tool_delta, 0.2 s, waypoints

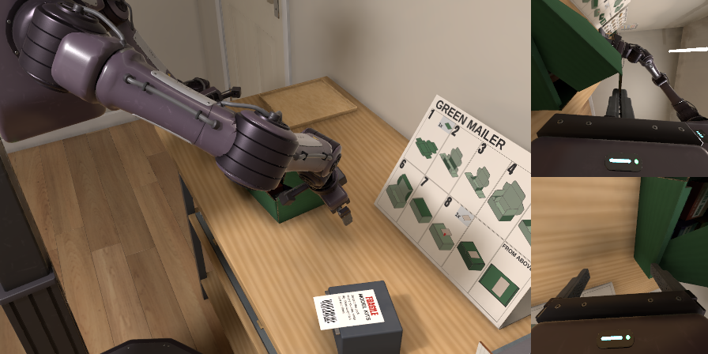R 106 795 977, 21 85 49, -49 -34 80, 110. L -132 694 1168, 47 1 -88, -14 -99 -9, 2. Base. Camera 860, -4 59 81, 100 6 0

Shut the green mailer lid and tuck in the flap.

R503496506504501499499 L500490500501501519498 B500500500
